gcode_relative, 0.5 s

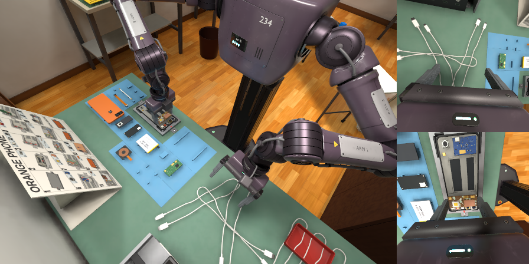R 371 -174 46, 0 0 -100, -100 -2 0, 69. L 451 223 126, 39 -15 -91, -3 -99 15, 110. Base. Camera 676 269 719, -43 -35 -83, -69 72 6

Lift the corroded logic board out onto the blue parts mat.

T1 G91 G1 X1.1 Y79.3 Z8.1 A0.0 B0.0 C0.0 S59.7
T2 G91 G1 X0.0 Y0.2 Z-0.1
